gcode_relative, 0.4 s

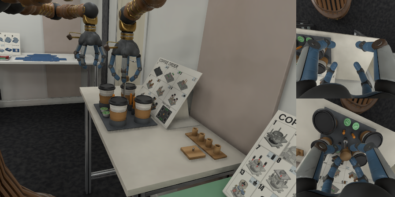R 558 -2 198, 0 0 -100, 42 91 0, 45, tips 0 -33 179, 33 0 178, 0 32 178, -33 0 179. L 440 261 208, 0 0 -100, -78 62 0, 93, tips 0 56 179, 56 0 178, 0 -56 179, -56 0 178. Base. Camera 222 -972 453, 41 85 -33, 91 -41 9

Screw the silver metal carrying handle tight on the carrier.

T1 G91 G1 X0.4 Y0.2 Z0.4 A-0.2 B0.1 C41.5 S45.0
